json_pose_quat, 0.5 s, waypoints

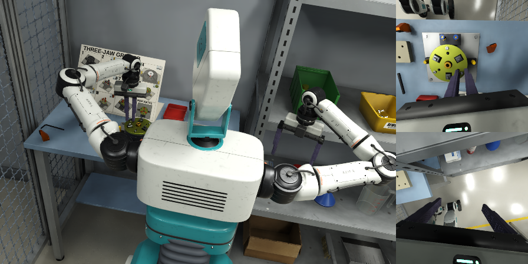R 349 -320 182, 0 0 -100, -34 -94 0, 128. L 525 353 101, 0 0 -100, -18 98 0, 16. Base. Camera -704 -26 969, 81 5 -58, 15 -98 12
{"right": {"position": [0.349, -0.320, 0.182], "rotation": [0.001, 0.985, -0.171, -0.002], "gripper": 0.128}, "left": {"position": [0.525, 0.353, 0.101], "rotation": [0.000, -0.089, 0.996, 0.000], "gripper": 0.016}, "base": [0.000, 0.000, 0.000]}

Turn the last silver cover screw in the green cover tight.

{"left": {"rotation": [0.001, -0.442, 0.897, 0.000], "gripper": 0.000}}
